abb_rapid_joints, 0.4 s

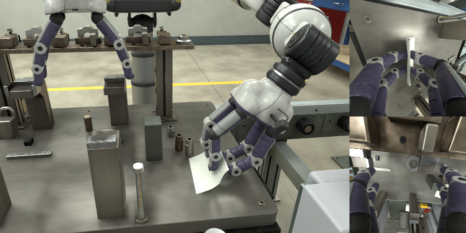R joints 88 33 -81 95 89 -98 -32, 720 -207 332, 0 0 -100, -7 100 0, 202, tips 29 -117 235, 29 116 235, -29 116 235, -29 -116 235. L joints 70 15 -64 41 -85 79 -77, 929 115 148, -5 -56 -83, -7 -82 56, 0, tips 30 12 232, 29 -11 231, -29 -12 232, -29 11 231. Torso joints 494. Camera 1518 -96 572, -88 15 -44, 17 99 0
T_ROB_R: MoveAbsJ [87.8,32.9,-80.5,95.3,88.6,-98.2,-32.1], vmax, fine, tool0;
T_ROB_R: g_MoveTo 201.7;
T_ROB_R: Set_thumb [29.5,-116.6,234.7];
T_ROB_R: Set_index [29.5,116.4,234.7];
T_ROB_R: Set_middle [-29.5,116.4,234.7];
T_ROB_R: Set_ring [-29.5,-116.4,234.7];
T_ROB_L: MoveAbsJ [70.1,14.8,-64.0,41.2,-84.7,78.5,-76.5], vmax, fine, tool0;
T_ROB_L: g_MoveTo 0.0;
T_ROB_L: Set_thumb [29.5,12.5,232.0];
T_ROB_L: Set_index [29.5,-11.2,230.7];
T_ROB_L: Set_middle [-29.5,-12.3,231.9];
T_ROB_L: Set_ring [-29.5,11.3,230.8];
Set_torso [494.3];

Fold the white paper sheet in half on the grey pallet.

T_ROB_L: g_MoveTo 19.6;
T_ROB_L: Set_thumb [29.5,23.6,234.7];
T_ROB_L: Set_index [29.5,-23.9,234.5];
T_ROB_L: Set_middle [-29.5,-23.8,234.7];
T_ROB_L: Set_ring [-29.5,23.7,234.6];
